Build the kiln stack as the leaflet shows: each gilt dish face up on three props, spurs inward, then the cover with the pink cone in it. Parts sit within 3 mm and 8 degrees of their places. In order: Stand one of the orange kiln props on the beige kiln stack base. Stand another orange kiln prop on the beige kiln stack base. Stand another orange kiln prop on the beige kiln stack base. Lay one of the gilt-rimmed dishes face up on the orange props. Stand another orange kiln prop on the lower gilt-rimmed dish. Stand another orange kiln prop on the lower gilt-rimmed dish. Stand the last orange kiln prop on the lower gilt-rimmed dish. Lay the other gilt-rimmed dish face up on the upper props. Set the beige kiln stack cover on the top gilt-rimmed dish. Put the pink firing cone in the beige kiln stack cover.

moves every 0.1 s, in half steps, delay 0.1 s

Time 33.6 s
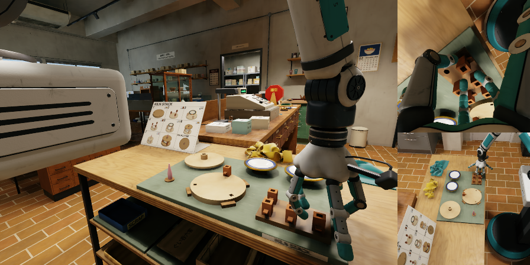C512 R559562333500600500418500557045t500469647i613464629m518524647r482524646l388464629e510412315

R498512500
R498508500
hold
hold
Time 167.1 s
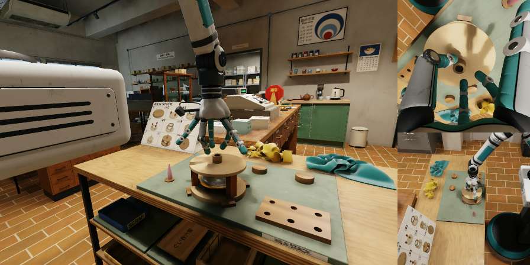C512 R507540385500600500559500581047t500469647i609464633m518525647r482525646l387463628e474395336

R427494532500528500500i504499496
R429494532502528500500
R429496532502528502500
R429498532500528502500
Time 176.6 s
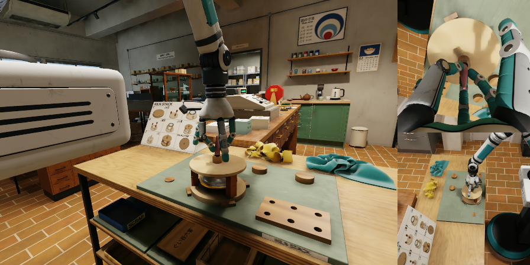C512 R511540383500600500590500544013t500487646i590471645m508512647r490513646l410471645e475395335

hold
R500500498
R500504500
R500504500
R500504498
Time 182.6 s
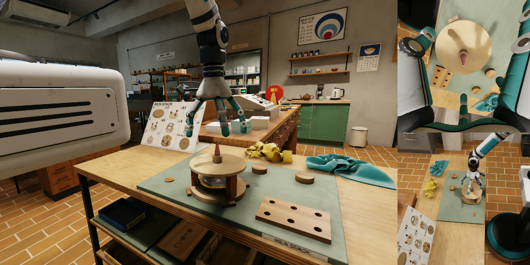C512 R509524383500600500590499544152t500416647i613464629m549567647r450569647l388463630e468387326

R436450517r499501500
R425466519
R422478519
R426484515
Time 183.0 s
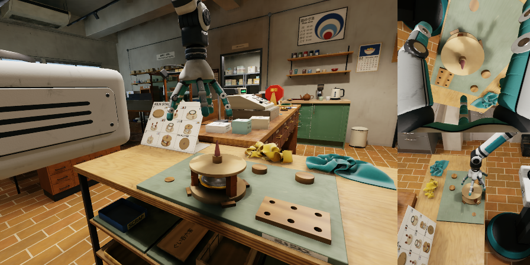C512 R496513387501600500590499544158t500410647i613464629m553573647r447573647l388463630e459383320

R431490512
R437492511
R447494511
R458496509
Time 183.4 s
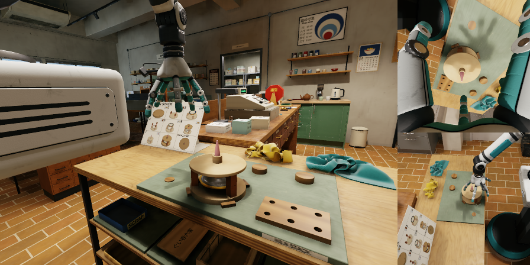C512 R481511390501600500590499544158t500410647i613464629m553573647r447573647l388463630e453381319

R471498505
R481498503
R490498500
hold
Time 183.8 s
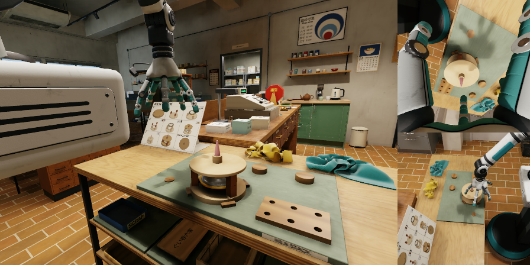C512 R474511392500600500590500544158t500410647i613464629m553573647r447573647l388463630e451381319

hold
hold
hold
hold
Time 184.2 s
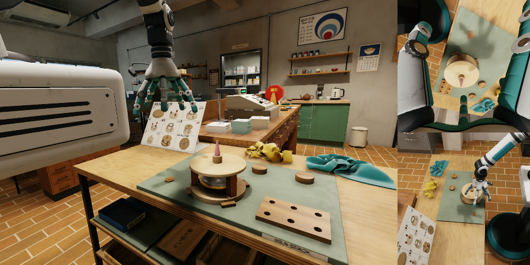C512 R473511393500600500590500544158t500410647i613464629m553573647r447573647l388463630e451381319

hold
hold
hold
hold
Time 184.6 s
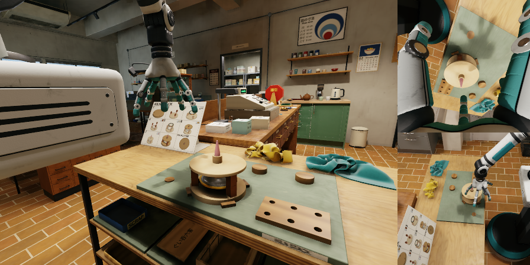C512 R473511393500600500590500544158t500410647i613464629m553573647r447573647l388463630e451381319

done
